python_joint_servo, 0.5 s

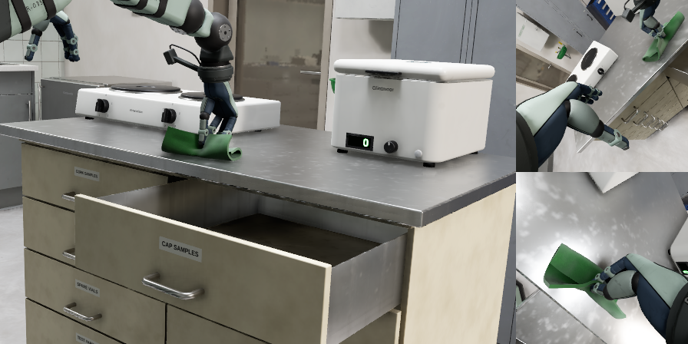R joints 124 2 3 57 7 -59 -6, 618 -211 194, -48 0 -88, 88 0 -48, 0, tips 12 32 105, 18 41 105, 4 40 106, -10 39 103. L joints 151 13 67 108 67 -17 3, 460 35 338, 0 0 -100, -100 0 0, 81, tips 13 10 103, 18 -89 104, 3 -89 105, -11 -90 102. Torso joints 664. Camera -292 -1030 388, 78 59 -20, 61 -79 5
right.servo_j([2.170, 0.031, 0.053, 0.990, 0.126, -1.024, -0.112])
right.gripper.move(0.000)
right.move_thumb(0.012, 0.032, 0.105)
right.move_index(0.018, 0.041, 0.105)
right.move_middle(0.004, 0.040, 0.106)
right.move_ring(-0.010, 0.039, 0.103)
left.servo_j([2.638, 0.233, 1.172, 1.878, 1.168, -0.302, 0.053])
left.gripper.move(0.081)
left.move_thumb(0.013, 0.010, 0.103)
left.move_index(0.018, -0.089, 0.104)
left.move_middle(0.003, -0.089, 0.105)
left.move_ring(-0.011, -0.090, 0.102)
torso.move(0.664)

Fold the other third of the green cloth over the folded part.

right.servo_j([2.305, 0.066, 0.074, 1.273, 0.089, -0.648, -0.144])
right.gripper.move(0.011)
right.move_thumb(0.013, 0.030, 0.105)
right.move_index(0.017, 0.050, 0.106)
right.move_middle(0.003, 0.049, 0.105)
right.move_ring(-0.011, 0.047, 0.102)
